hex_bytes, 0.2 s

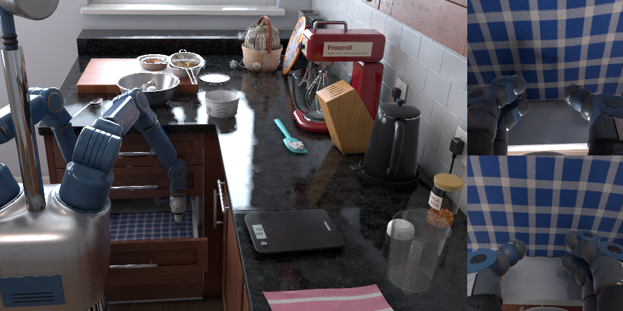R -183 1124 1727, 0 100 0, -11 0 99, 40, tips 0 -32 116, 16 31 117, -15 31 117. L -536 1124 1689, 0 100 0, 11 0 -99, 40, tips 0 32 115, 15 -30 117, -15 -30 117. Camera 1664, 1 44 90, 100 -3 0

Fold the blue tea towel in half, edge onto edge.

7FD83B904800800800A488008008008008008008008008007FF7F28F9800800800A5D800800800800800800800800800
